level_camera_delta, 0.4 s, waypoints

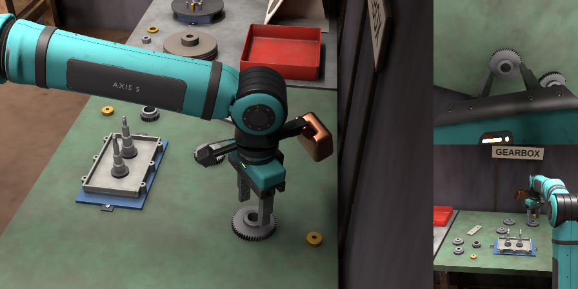R 57 674 678, 0 100 0, -46 0 89, 58. Camera 1563, -1 62 79, 100 1 0

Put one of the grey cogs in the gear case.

R501523500500500500500
